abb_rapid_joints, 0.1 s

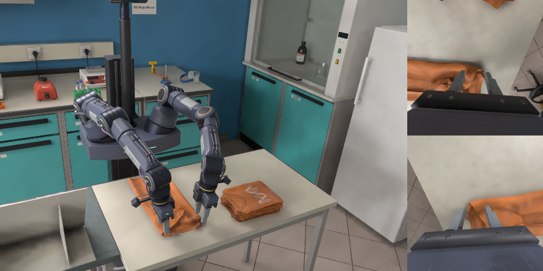R joints -8 83 -5 28 -8 74 -79, 674 -75 44, -5 12 -99, -100 0 5, 46. L joints 4 87 48 30 -62 81 -68, 671 79 44, -6 -12 -99, 100 -1 -6, 47. Torso joints 576. Base. Camera 1613 -454 898, -79 44 -43, 46 89 6
T_ROB_R: MoveAbsJ [-8.5,83.3,-5.1,27.7,-7.8,73.8,-79.4], vmax, fine, tool0;
T_ROB_R: g_MoveTo 46.4;
T_ROB_L: MoveAbsJ [3.7,86.9,48.3,29.8,-62.5,81.1,-68.1], vmax, fine, tool0;
T_ROB_L: g_MoveTo 47.1;
Set_torso [575.9];
Set_base [0.0,0.0,0.0];

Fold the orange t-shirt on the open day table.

T_ROB_R: MoveAbsJ [-8.5,83.2,-5.1,28.0,-7.8,73.5,-79.3], vmax, fine, tool0;
T_ROB_L: MoveAbsJ [3.7,87.0,48.3,29.7,-62.5,81.0,-68.2], vmax, fine, tool0;
